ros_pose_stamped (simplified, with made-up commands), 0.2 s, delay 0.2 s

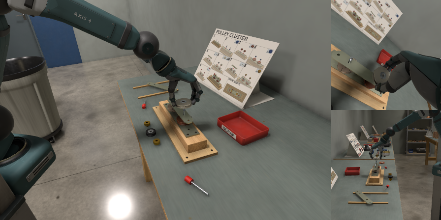R 321 -509 150, 0 0 -100, 43 -90 0, 50, tips 15 11 124, 21 77 126, 4 76 125. Base. Camera -323 -593 505, 84 20 -51, 19 -98 -7
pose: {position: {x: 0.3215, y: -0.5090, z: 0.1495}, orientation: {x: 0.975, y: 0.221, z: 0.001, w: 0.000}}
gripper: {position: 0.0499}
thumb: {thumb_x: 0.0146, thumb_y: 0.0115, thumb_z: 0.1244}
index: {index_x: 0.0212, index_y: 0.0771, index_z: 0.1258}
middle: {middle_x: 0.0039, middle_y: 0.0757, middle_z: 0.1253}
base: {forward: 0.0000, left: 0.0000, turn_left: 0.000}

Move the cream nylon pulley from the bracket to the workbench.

pose: {position: {x: 0.2973, y: -0.4984, z: 0.1523}, orientation: {x: 0.978, y: 0.207, z: 0.000, w: 0.000}}
gripper: {position: 0.0350}
thumb: {thumb_x: 0.0152, thumb_y: 0.0269, thumb_z: 0.1225}
index: {index_x: 0.0205, index_y: 0.0667, index_z: 0.1243}
middle: {middle_x: 0.0047, middle_y: 0.0693, middle_z: 0.1243}
